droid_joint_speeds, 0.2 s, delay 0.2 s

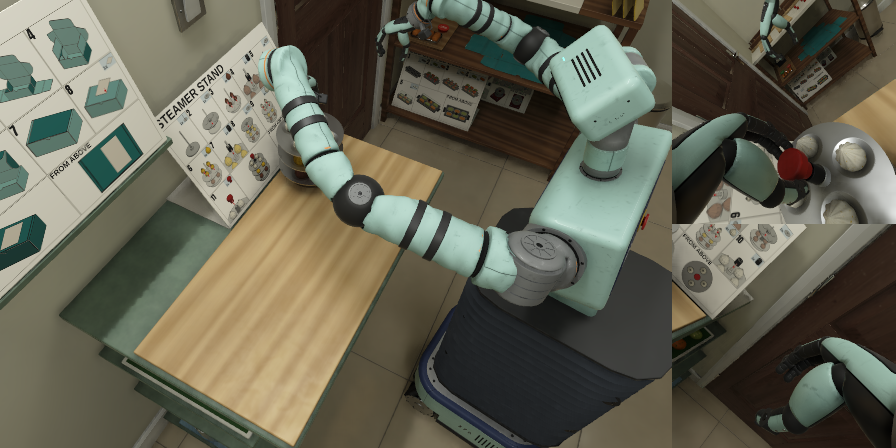R joints 81 57 -34 89 95 -106 66, 644 -229 1026, 0 0 -100, 99 13 0, 43, tips 13 12 104, 20 67 105, 5 68 106. L joints 103 41 -52 50 132 -99 -7, 665 105 1056, 0 1 -100, -35 94 1, 34, tips 13 -18 104, 20 -65 105, 5 -63 105. Torso joints 169. Base. Camera 126 767 1795, 33 -49 -81, -81 -58 1

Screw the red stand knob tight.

[0.00, -0.01, 0.00, -0.01, 0.00, 0.00, 0.00, 0.46, 0.000, 0.000, 0.000, 0.000, 0.000, 0.000, 0.000, 0.000, 0.000, 0.33, 0.22, -0.69, 0.72, -0.96, 0.18, 2.53, 0.53, 0.000, 0.000, 0.000, 0.000, 0.000, 0.000, 0.000, 0.000, 0.000, 0.000, 0.000, 0.000, 0.00]
